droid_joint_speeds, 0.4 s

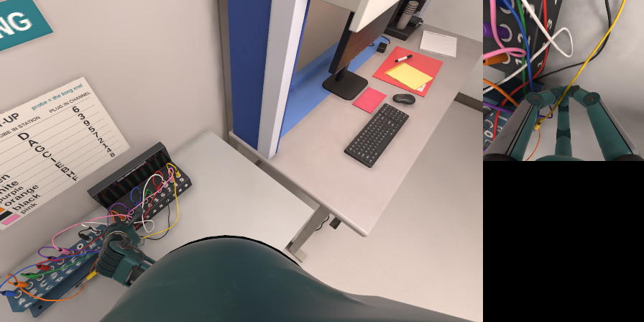R joints -54 2 100 -24 -59 -146, 359 305 909, 14 10 -98, -89 -42 -17, 0, tips 0 -6 154, 6 3 154, -5 3 155. Torso joints 806. Base. Camera 100 -14 1689, 55 -11 -83, -20 -98 0

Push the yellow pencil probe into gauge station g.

[-0.13, -0.16, 0.22, -0.02, -0.19, 0.07, 0.76, 0.000, 0.000, 0.000, 0.000, 0.000, 0.000, 0.000, 0.000, 0.000, 0.000, 0.000, 0.000, 0.000]
